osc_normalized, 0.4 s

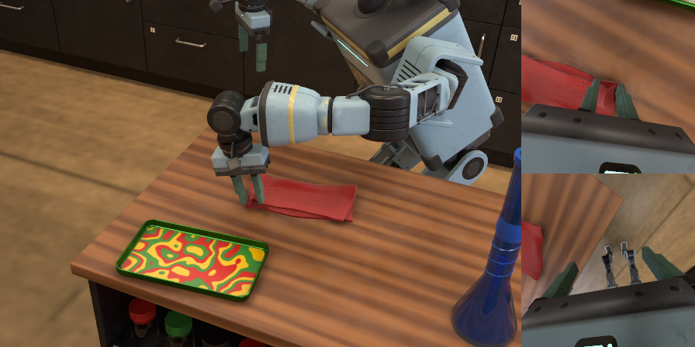R 460 20 206, 0 0 -100, 0 -100 0, 110. L 573 332 29, -20 15 -97, 80 -55 -25, 29. Camera 965 1404 891, -29 -76 -57, -94 35 1

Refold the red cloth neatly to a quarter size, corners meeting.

[0.000, 0.000, 0.000, 0.000, 0.000, 0.000, -1.00, -0.043, -0.008, 0.180, -0.119, -0.174, 0.000, 0.35]
